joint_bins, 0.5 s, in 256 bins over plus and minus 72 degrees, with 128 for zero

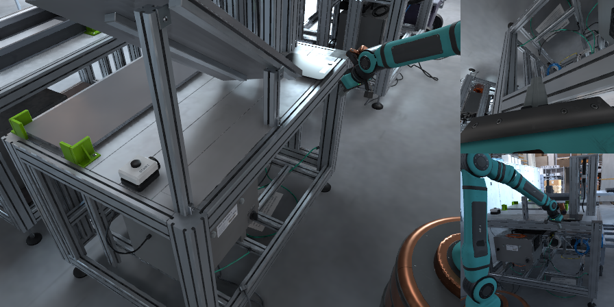R joints 26 3 119 1 25 -1, 677 -299 789, 49 -23 -84, 43 90 0, 0. Camera 260 1059 1616, 45 -63 -63, -84 -55 -5

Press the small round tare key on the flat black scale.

134 139 95 128 166 127 0
